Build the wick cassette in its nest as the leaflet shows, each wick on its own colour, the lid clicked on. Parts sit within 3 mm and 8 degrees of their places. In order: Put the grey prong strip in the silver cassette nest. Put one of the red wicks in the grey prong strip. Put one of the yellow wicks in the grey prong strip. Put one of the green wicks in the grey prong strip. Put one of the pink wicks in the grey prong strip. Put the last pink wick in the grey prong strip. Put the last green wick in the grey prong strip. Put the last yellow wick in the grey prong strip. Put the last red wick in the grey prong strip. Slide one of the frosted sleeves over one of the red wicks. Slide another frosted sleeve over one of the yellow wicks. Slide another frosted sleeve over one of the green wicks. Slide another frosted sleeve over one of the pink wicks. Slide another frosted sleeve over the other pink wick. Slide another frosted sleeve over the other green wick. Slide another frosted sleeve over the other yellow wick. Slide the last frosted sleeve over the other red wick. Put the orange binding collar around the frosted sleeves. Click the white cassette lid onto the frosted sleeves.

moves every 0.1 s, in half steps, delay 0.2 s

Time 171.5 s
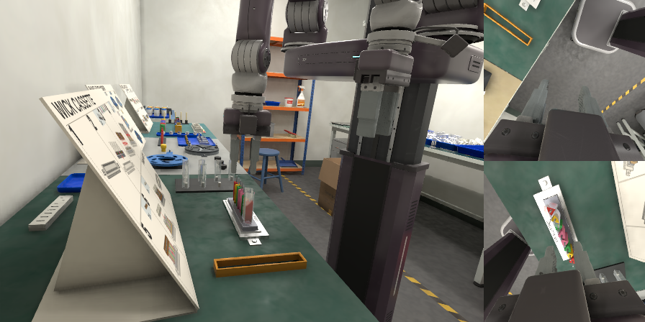C514 R499545401499600500400499495031e507419413 L555517373500600500575500566050e566391381

R478500573500538500500
R479500575500538500500
R479500575500538500500
R479500577502538499500
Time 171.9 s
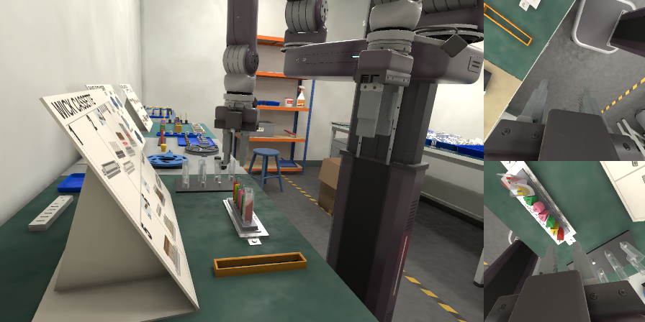C514 R493545418500600499404500526028e496418422 L555517373500600500575500566050e566391381

R481500576502538499500
R481502576501538502500
R480502574501536502500
R479502575503536501500
